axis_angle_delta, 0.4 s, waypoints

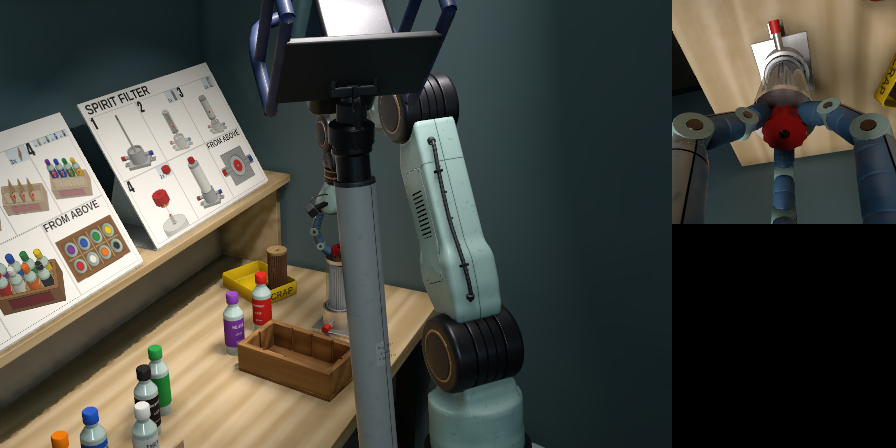R 464 -68 177, -1 0 -100, 99 -15 -1, 26, tips 0 -20 145, 19 10 146, -19 11 145. Base. Camera -851 728 871, 79 -47 -38, -52 -86 -1

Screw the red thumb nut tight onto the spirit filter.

position: 0.1 -0.1 0.1; rotation: 0.00 0.00 -1.00 23.5; gripper: 1.1; thumb: 0.0 2.9 -1.8; index: -3.7 -2.0 -3.0; middle: 3.5 -2.1 -2.7
base: 0.0 0.0 0.0
